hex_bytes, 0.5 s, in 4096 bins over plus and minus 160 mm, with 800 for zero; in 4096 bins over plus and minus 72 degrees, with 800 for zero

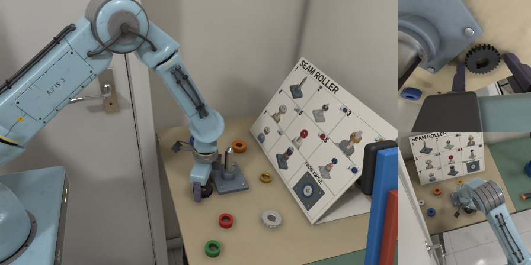R 17 651 651, 0 100 0, -29 0 -96, 66. Base. Camera 668, 0 60 80, 100 0 0

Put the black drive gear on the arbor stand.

7FD7FE80E8008008009FA800800800
